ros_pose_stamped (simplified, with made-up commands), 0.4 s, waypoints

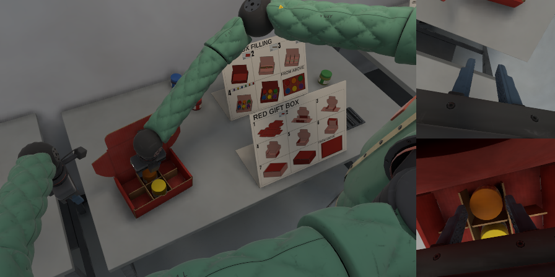R 740 176 78, 20 -7 -98, -32 -95 0, 59. L 774 423 217, -4 -13 -99, -95 31 0, 32. Base. Camera 227 562 1076, 34 -50 -80, -80 -60 4
right_pose: {position: {x: 0.7400, y: 0.1764, z: 0.0785}, orientation: {x: 0.981, y: -0.160, z: 0.104, w: 0.017}}
right_gripper: {position: 0.0585}
left_pose: {position: {x: 0.7737, y: 0.4233, z: 0.2170}, orientation: {x: 0.584, y: -0.808, z: 0.041, w: 0.056}}
left_gripper: {position: 0.0324}
base: {forward: 0.0000, left: 0.0000, turn_left: 0.000}

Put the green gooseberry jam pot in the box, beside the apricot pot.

right_pose: {position: {x: 0.7318, y: 0.1683, z: 0.1401}, orientation: {x: 0.982, y: -0.160, z: 0.104, w: 0.017}}
right_gripper: {position: 0.0625}
left_pose: {position: {x: 0.7737, y: 0.4233, z: 0.2170}, orientation: {x: 0.584, y: -0.808, z: 0.040, w: 0.056}}
